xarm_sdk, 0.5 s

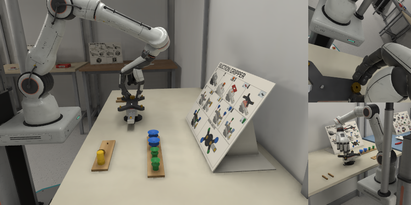R 486 43 958, 0 0 -100, -90 44 0, 32, tips 22 40 177, 34 93 178, 9 93 177, -14 57 94, -30 55 84. Base. Camera 559 -977 1253, 3 95 -31, 100 -4 -2
arm.set_servo_cartesian([485.7, 42.6, 958.5, 179.9, 0.0, -116.0])
arm.set_gripper_position(202)
arm.move_thumb(21.7, 39.5, 176.6)
arm.move_index(33.9, 93.4, 178.3)
arm.move_middle(9.1, 92.9, 177.5)
arm.move_ring(-13.9, 57.0, 93.7)
arm.move_little(-30.2, 55.2, 84.5)
base.move(0.0, 0.0, 0.0)

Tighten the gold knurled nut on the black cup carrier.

arm.set_servo_cartesian([485.7, 42.4, 958.2, 180.0, -0.1, -71.6])
arm.set_gripper_position(203)
arm.move_thumb(21.9, 39.2, 176.6)
arm.move_index(34.0, 93.7, 178.3)
arm.move_middle(9.1, 93.0, 177.5)
arm.move_ring(-13.9, 57.3, 93.5)
arm.move_little(-29.6, 55.4, 84.2)
base.move(0.1, 0.0, 0.0)
